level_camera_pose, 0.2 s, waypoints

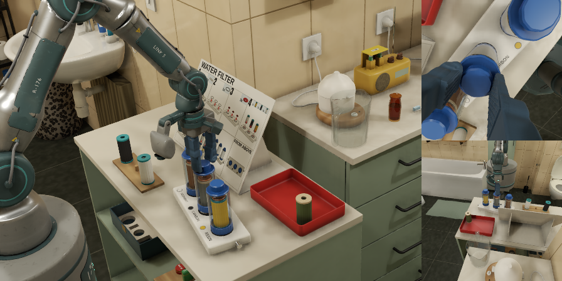R -121 871 1379, -1 100 1, -70 0 -71, 37. Base. Camera 1838, -5 50 86, 100 10 0
R470718595499600501430500429037 B500500500

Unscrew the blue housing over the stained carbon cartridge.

R472718594500600500477500403027
